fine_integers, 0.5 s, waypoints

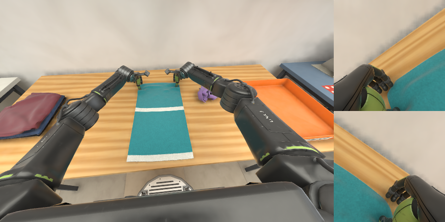R 743 -128 22, 13 9 -99, 99 1 13, 38, tips 15 20 124, 21 73 125, 4 73 125, -13 73 122, -28 75 109. L 738 123 20, 12 -7 -99, -99 2 -13, 42, tips 14 -16 124, 21 -73 125, 4 -73 125, -13 -74 121, -28 -76 109. Base. Head -5 52. Camera 99 -7 528, 61 -5 -79, -9 -100 0
74314,-12805,2156,21777,22120,2367,3784,1499,2034,12421,2098,7321,12504,403,7314,12522,-1255,7345,12150,-2806,7532,10900,73772,12339,2017,-21645,22154,-2186,4218,1421,-1584,12372,2100,-7311,12527,393,-7293,12525,-1282,-7356,12134,-2781,-7557,10948,0,0,0,-887,9061

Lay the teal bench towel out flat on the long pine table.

74554,-12810,2772,21777,22121,2352,4275,1493,1790,12426,2098,7561,12509,402,7544,12520,-1255,7623,12150,-2704,7765,10898,73868,12396,2334,-21862,22182,-1918,4540,1507,-1646,12489,2104,-7301,12529,396,-7360,12524,-1284,-6963,12135,-2787,-7158,10949,51,8,-2,-889,9060
